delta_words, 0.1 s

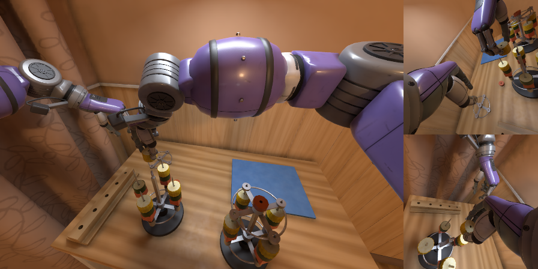R -144 263 301, 0 100 0, -70 0 71, 31, tips 15 24 124, 24 69 125, 7 70 125, -11 43 56. L -261 270 408, 10 99 13, -92 14 -36, 10, tips 15 -29 124, 15 -65 125, 7 -43 74, -10 -40 66. Base. Camera 532, 0 57 82, 100 0 0

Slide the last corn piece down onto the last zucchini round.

R left 27 down 8 near 10 ccw 1 close 15t501510498i499497500m500494498r500500500 L right 0 open 1t500501501i500500500m500500500r500500499 B500500500
